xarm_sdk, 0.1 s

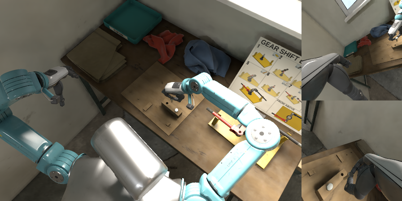R 547 -78 914, 1 0 -100, 26 97 0, 5, tips 18 33 106, 18 60 108, 7 45 62. L 378 276 1159, 0 0 -100, -100 0 0, 96, tips 15 12 123, 21 -106 124, 4 -106 125. Base. Camera 76 -143 1830, 43 16 -89, 24 -97 -5
right.set_servo_cartesian([547.0, -78.2, 913.7, 179.8, 0.5, 165.0])
right.set_gripper_position(43)
right.move_thumb(17.6, 32.7, 106.2)
right.move_index(18.3, 60.1, 107.9)
right.move_middle(6.6, 45.1, 62.4)
left.set_servo_cartesian([377.5, 276.2, 1159.0, 180.0, -0.2, -90.0])
left.set_gripper_position(850)
left.move_thumb(15.2, 12.0, 123.1)
left.move_index(21.2, -105.7, 124.2)
left.move_middle(4.1, -106.2, 125.3)
base.move(0.0, 0.0, 0.0)

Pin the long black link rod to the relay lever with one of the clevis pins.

right.set_servo_cartesian([546.9, -121.4, 944.0, 179.9, 0.5, 165.6])
right.set_gripper_position(0)
right.move_thumb(18.6, 39.7, 103.2)
right.move_index(19.9, 51.1, 102.8)
right.move_middle(6.6, 45.1, 62.3)
left.set_servo_cartesian([377.4, 276.3, 1159.2, 180.0, -0.2, -90.0])
base.move(-0.1, 0.1, 0.0)
